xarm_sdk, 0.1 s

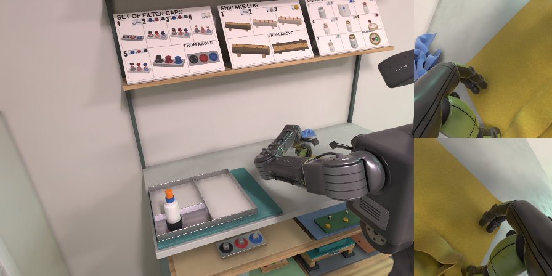R 394 -183 15, -1 1 -100, 72 -69 -1, 61, tips 15 11 125, 24 88 125, 6 86 125, -10 40 66, -21 39 59. L 567 -55 15, 0 2 -100, -47 88 1, 61, tips 15 -11 125, 24 -87 125, 6 -87 124, -10 -40 66, -22 -39 59. Base. Camera -406 671 699, 88 -23 -41, -28 -95 -9
right.set_servo_cartesian([394.2, -183.3, 15.4, -179.3, -0.1, 46.4])
right.set_gripper_position(542)
right.move_thumb(14.6, 10.8, 124.6)
right.move_index(24.1, 88.4, 125.2)
right.move_middle(6.0, 85.7, 124.9)
right.move_ring(-10.0, 39.9, 65.8)
right.move_little(-20.9, 39.1, 59.3)
left.set_servo_cartesian([566.6, -55.5, 15.1, 179.2, 0.4, -152.2])
left.set_gripper_position(540)
left.move_thumb(14.6, -11.1, 124.6)
left.move_index(23.7, -87.0, 125.1)
left.move_middle(6.0, -87.1, 124.5)
left.move_ring(-9.7, -40.3, 66.4)
left.move_little(-21.5, -39.3, 59.5)
base.move(0.0, 0.0, 0.0)

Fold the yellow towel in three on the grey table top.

right.set_servo_cartesian([391.4, -181.1, 13.3, -179.0, 0.0, 46.4])
right.set_gripper_position(657)
right.move_thumb(14.6, 3.8, 124.6)
right.move_index(23.7, 92.7, 124.4)
right.move_middle(6.0, 97.7, 124.8)
right.move_ring(-10.1, 40.4, 66.4)
right.move_little(-21.3, 39.5, 59.2)
left.set_servo_cartesian([564.2, -51.9, 12.9, 178.8, 0.4, -152.3])
left.set_gripper_position(668)
left.move_thumb(14.7, -4.1, 124.6)
left.move_index(23.7, -97.0, 124.1)
left.move_middle(6.0, -97.1, 124.5)
left.move_ring(-9.7, -40.3, 66.5)
left.move_little(-21.1, -39.7, 58.7)
base.move(0.1, -0.2, 0.0)
